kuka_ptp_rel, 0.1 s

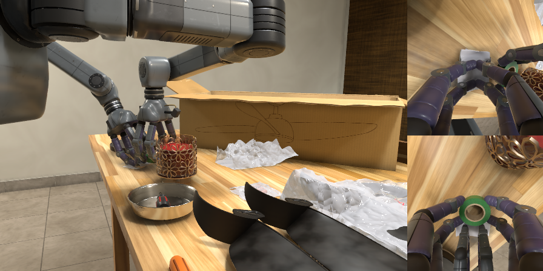R joints 85 52 -98 108 -97 80 65, 508 -129 43, 0 -1 -100, -99 14 0, 35, tips 23 -27 175, 22 27 175, -22 31 175, -22 -32 175. L joints 109 32 -129 115 116 -28 140, 525 -54 18, -6 -53 -85, -15 -83 53, 0, tips 22 8 177, 22 -5 176, -22 -5 176, -22 8 178. Torso joints 541. Camera -379 -660 296, 91 38 -18, 39 -92 0

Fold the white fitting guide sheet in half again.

R: PTP_REL {A1 -0.30, A2 -0.16, A3 -0.11, A4 0.14, A5 -0.08, A6 -0.18, A7 0.63}
R: GRIP(19.5)
L: GRIP(0.3)
